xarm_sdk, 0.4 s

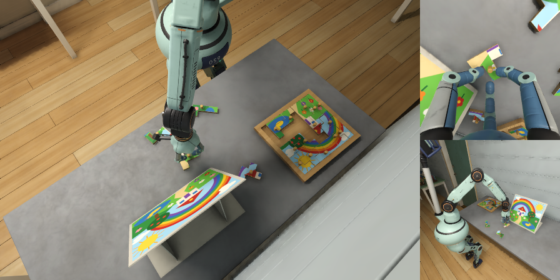R 338 -365 52, 0 0 -100, -31 95 0, 26, tips 0 -21 147, 18 10 146, -18 11 146. Base. Camera 679 -517 932, -34 25 -91, 63 78 -2
arm.set_servo_cartesian([337.8, -364.9, 52.2, -179.9, -0.2, -161.9])
arm.set_gripper_position(154)
arm.move_thumb(0.0, -21.0, 146.5)
arm.move_index(17.7, 10.4, 146.2)
arm.move_middle(-18.2, 10.5, 146.5)
base.move(0.0, 0.0, 0.0)

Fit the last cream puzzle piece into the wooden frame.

arm.set_servo_cartesian([337.7, -364.7, 47.1, -179.8, -0.2, -162.0])
arm.move_thumb(0.0, -21.1, 146.5)
arm.move_index(17.6, 10.3, 146.2)
arm.move_middle(-18.2, 10.7, 146.7)
base.move(0.0, -0.2, 0.0)
